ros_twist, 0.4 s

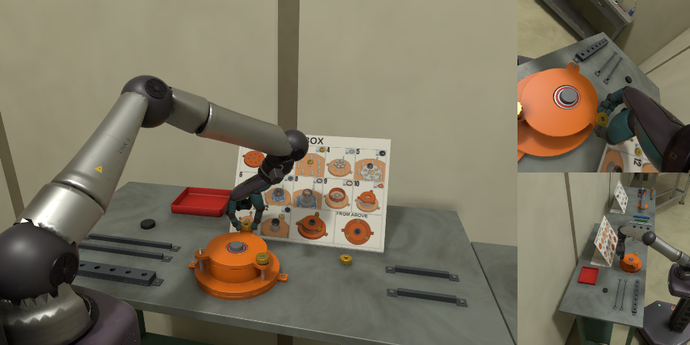R 560 -134 89, 0 -1 -100, -17 99 -1, 22, tips 14 28 124, 24 65 126, 6 66 125, -10 40 64, -21 39 57. Base. Camera -298 -445 586, 89 29 -36, 30 -95 -1

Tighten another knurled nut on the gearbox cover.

twist: {linear: {x: 0.001, y: 0.000, z: 0.000}, angular: {x: -0.01, y: -0.01, z: -2.09}}
gripper: {position: 0.007}
thumb: {thumb_x: 0.005, thumb_y: 0.017, thumb_z: -0.007}
index: {index_x: -0.002, index_y: -0.010, index_z: -0.003}
middle: {middle_x: 0.000, middle_y: -0.009, middle_z: -0.003}
ring: {ring_x: 0.000, ring_y: 0.000, ring_z: -0.011}
little: {little_x: 0.001, little_y: 0.002, little_z: -0.006}
cmd_vel: {linear: {x: 0.000, y: 0.000}, angular: {z: 0.000}}
